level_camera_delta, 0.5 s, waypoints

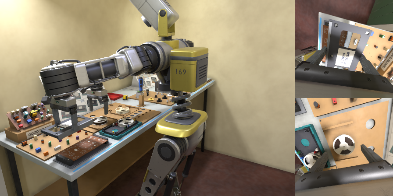R -278 423 1147, 0 100 0, -84 0 54, 102. L -347 372 847, 0 100 0, -84 0 54, 101. Base. Camera 1304, -1 30 95, 100 2 0

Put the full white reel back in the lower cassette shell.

R502548501500500500500 L500500500500500500494
